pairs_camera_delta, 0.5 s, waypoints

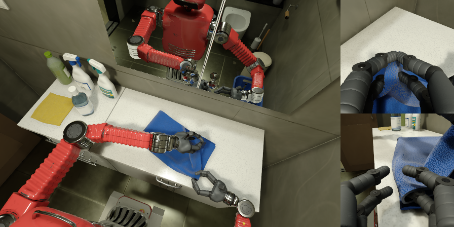R 121 310 835, -84 -38 39, 54 -71 46, 18, tips 18 -18 145, 18 16 144, -18 15 144, -18 -15 144. L 136 139 836, 77 10 63, 27 84 -47, 0, tips 19 4 147, 18 -6 148, -18 -8 147, -18 8 148. Camera 922, 5 -49 -87

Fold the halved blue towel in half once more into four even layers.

R: position x=+3 y=-1 z=+1 grip=-2 thumb thumb_x=+0 thumb_y=+3 thumb_z=+2 index index_x=+0 index_y=+0 index_z=+2 middle middle_x=+0 middle_y=+0 middle_z=+2 ring ring_x=+0 ring_y=+0 ring_z=+2 | L: position x=+0 y=+0 z=+0 thumb thumb_x=+0 thumb_y=-25 thumb_z=-16 index index_x=+0 index_y=+40 index_z=-29 middle middle_x=+0 middle_y=+40 middle_z=-27 ring ring_x=+0 ring_y=-39 ring_z=-27
